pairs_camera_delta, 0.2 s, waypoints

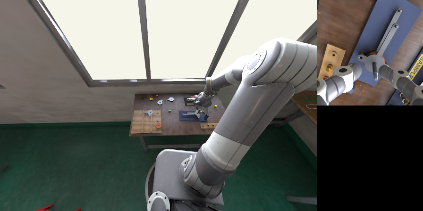R 325 34 849, 1 58 81, -36 -76 55, 26, tips 0 -26 176, 30 122 159, 0 23 178, -30 125 157. Base. Camera 1596, 0 -59 -81

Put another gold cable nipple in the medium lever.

position x=+13 y=+9 z=-12 rotation rx=-0.9 ry=-10.3 rz=-13.2 thumb thumb_x=+0 thumb_y=+0 thumb_z=+0 index index_x=+0 index_y=+3 index_z=-2 middle middle_x=+0 middle_y=-1 middle_z=+0 ring ring_x=+0 ring_y=+0 ring_z=+0 | base forward=+0 left=+0 turn_left=+0.0
